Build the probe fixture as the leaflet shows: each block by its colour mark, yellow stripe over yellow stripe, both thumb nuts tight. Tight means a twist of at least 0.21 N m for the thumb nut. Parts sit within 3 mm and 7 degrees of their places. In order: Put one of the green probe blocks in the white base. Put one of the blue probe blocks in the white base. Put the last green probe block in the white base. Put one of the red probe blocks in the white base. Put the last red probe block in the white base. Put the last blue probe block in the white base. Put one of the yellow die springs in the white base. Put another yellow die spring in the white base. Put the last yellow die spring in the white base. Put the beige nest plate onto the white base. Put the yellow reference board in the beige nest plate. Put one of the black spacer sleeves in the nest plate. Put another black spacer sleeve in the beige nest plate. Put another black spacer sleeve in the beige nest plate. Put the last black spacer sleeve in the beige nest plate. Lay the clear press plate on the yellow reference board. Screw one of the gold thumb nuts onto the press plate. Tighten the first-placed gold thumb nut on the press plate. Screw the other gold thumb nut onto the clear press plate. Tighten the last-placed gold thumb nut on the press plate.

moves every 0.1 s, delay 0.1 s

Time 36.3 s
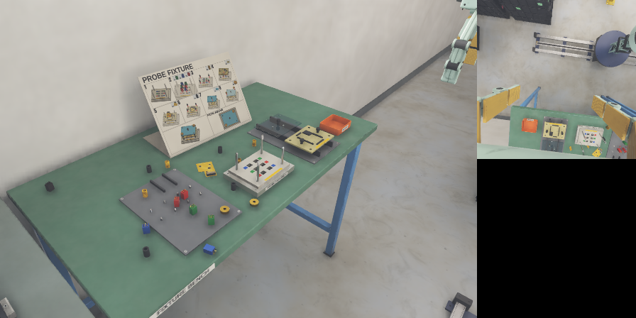C534 R652580473500600500433500426176e627461363

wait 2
R499500499 B500499500
R498500498 B500498500
R497500497 B500496500
R497500496 B500495500
R497500496 B500494500
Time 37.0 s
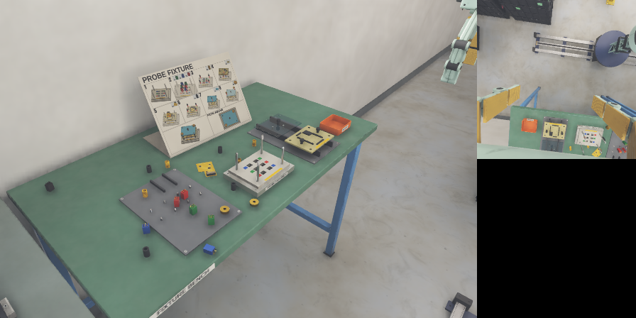C534 R652580473500600500433500426176e627460363

R495500495 B500493500
R494500494 B500492500
R494500493 B500491500
R493500493 B500490499
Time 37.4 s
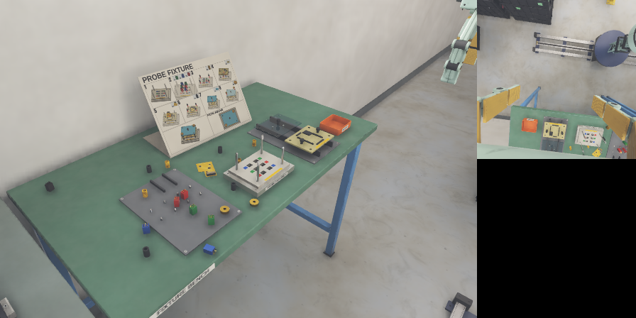C534 R652580473500600500433500426176e628459363

R492500492 B500489499
R492500491 B500488500
R491499491 B500488500
R491500490 B500487500
